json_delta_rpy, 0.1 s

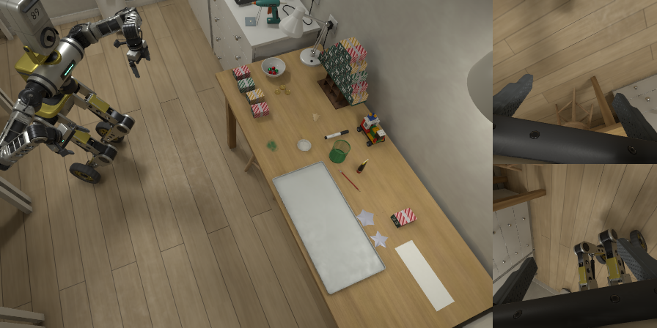R 351 -340 218, 15 46 -88, -39 -79 -48, 110. L 451 117 256, 0 0 -100, 0 100 0, 110. Base. Camera 1250 -893 1454, -12 47 -88, 96 29 2

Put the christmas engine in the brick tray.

{"base": {"forward": 29.4, "left": -1.1, "turn_left": -3.0}}
